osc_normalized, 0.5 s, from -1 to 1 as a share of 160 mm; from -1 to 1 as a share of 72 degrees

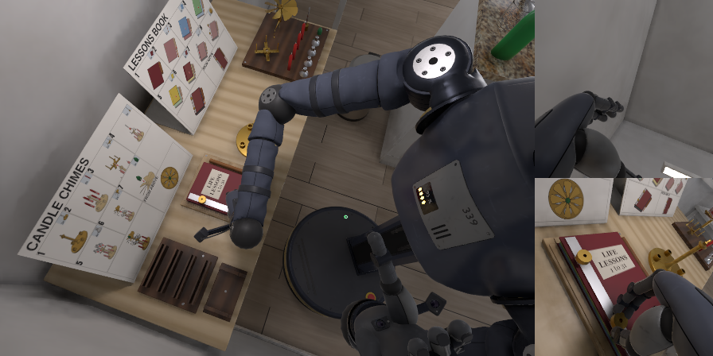R 462 -167 52, 0 0 -100, 0 -100 0, 14, tips 13 31 124, 24 60 125, 6 61 125, -10 43 55, -22 42 51. L 319 82 620, 16 -70 70, -3 -71 -70, 96, tips 15 12 123, 21 -106 124, 4 -106 125, -13 -107 122, -28 -104 102. Camera 462 64 898, -12 -35 -93, -98 20 6

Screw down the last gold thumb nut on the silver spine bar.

[-0.003, 0.002, -0.001, -0.001, 0.000, 0.264, 0.32, -0.017, -0.104, 0.012, 0.003, 0.098, 0.006, -0.002, 0.084, 0.009, 0.001, -0.017, 0.019, 0.001, -0.009, 0.019, 0.000, 0.000, 0.000, 0.000, 0.000, 0.000, -1.00, 0.000, 0.000, 0.000, 0.000, 0.000, 0.000, 0.000, 0.000, 0.000, 0.000, 0.000, 0.000, 0.000, 0.000, 0.000]
